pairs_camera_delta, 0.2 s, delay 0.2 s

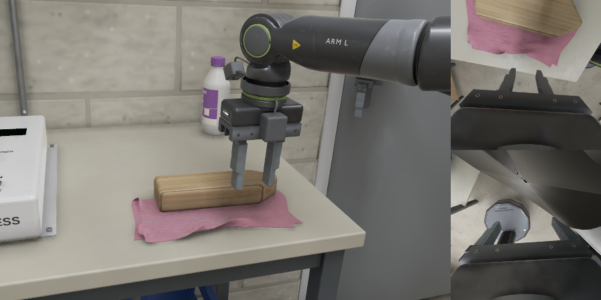R 397 -121 1329, -6 93 37, 44 -31 84, 110. L 42 43 691, -9 92 38, 91 -8 42, 43. Camera 1207, 6 -93 -37

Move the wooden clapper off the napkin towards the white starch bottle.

R: position x=+0 y=+0 z=+0 rotation rx=+0.0 ry=+0.0 rz=-0.1 | L: position x=-11 y=-14 z=+18 rotation rx=+3.4 ry=-16.1 rz=-1.9 grip=+57
